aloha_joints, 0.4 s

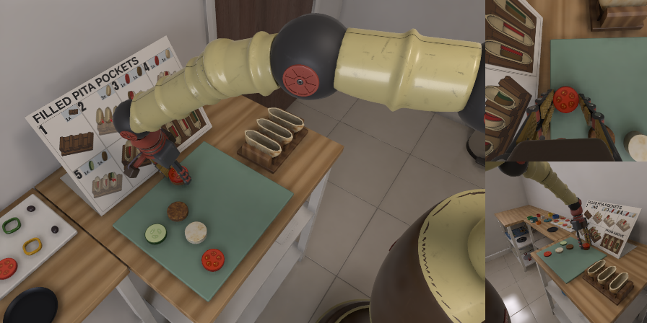R joints -31 51 34 46 -19 54 115, 696 311 836, 8 -26 -96, -95 -30 0, 52. Torso joints 294. Camera 107 531 1635, 50 -38 -78, -60 -80 0
[-0.538, 0.890, 0.589, 0.801, -0.337, 0.950, 2.014, 0.39, 0.294]

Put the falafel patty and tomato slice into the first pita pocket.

[-0.536, 0.834, 0.599, 0.838, -0.336, 0.956, 2.009, 0.33, 0.294]
